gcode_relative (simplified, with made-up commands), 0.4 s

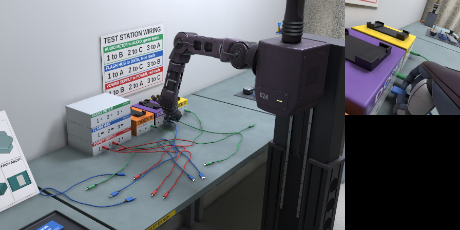R 33 -642 867, 6 -43 -90, -98 -21 3, 3, tips 13 28 90, 16 48 92, 6 38 53, -8 36 48, -18 35 43. Base. Camera 1203 819 1642, -59 -72 -37, -77 63 1

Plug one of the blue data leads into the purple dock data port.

G91 G1 X3.7 Y-6.9 Z0.9 A0.0 B-0.5 C-3.3 S0.0
